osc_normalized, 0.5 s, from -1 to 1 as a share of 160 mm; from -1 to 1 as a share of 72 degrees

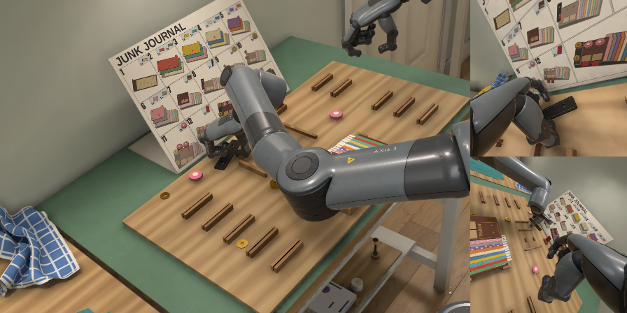R 442 -163 993, 1 0 -100, 91 42 1, 21, tips 17 21 107, 26 72 109, 6 44 75, -13 41 67. L 696 77 811, 5 2 -100, -93 -35 -6, 24, tips 17 -19 107, 26 -74 109, 6 -44 75, -13 -40 67. Base. Camera 58 865 1581, 49 -63 -61, -84 -52 -14

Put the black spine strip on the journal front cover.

[0.000, 0.000, 0.000, 0.000, 0.000, 0.000, 0.57, 0.000, 0.000, 0.000, 0.000, 0.000, 0.000, 0.000, 0.000, 0.000, 0.000, 0.000, 0.000, -0.001, 0.005, 0.001, 0.000, 0.000, 0.000, 0.67, 0.000, -0.034, 0.000, -0.002, 0.043, 0.000, 0.000, 0.000, 0.000, 0.000, 0.000, 0.000, 0.000, 0.000, 0.000]
